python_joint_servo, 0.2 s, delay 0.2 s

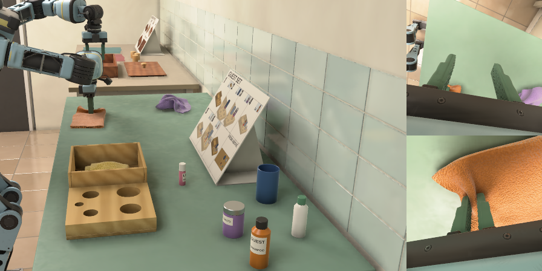R joints 100 4 -92 86 74 -86 96, 450 53 818, 0 0 -100, -24 -97 0, 11. L joints 137 52 -108 98 -77 87 -46, 518 303 1005, 0 0 -100, 100 0 0, 59. Torso joints 416. Base. Camera 190 -1952 1391, 35 88 -33, 93 -36 2
right.servo_j([1.740, 0.073, -1.602, 1.501, 1.293, -1.502, 1.682])
right.gripper.move(0.011)
left.servo_j([2.383, 0.904, -1.880, 1.716, -1.353, 1.521, -0.803])
left.gripper.move(0.059)
torso.move(0.416)
base.move(0.000, 0.000, 0.000)

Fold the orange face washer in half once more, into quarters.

right.servo_j([1.736, 0.082, -1.607, 1.508, 1.290, -1.502, 1.680])
right.gripper.move(0.004)
left.servo_j([2.383, 0.904, -1.880, 1.715, -1.352, 1.521, -0.803])
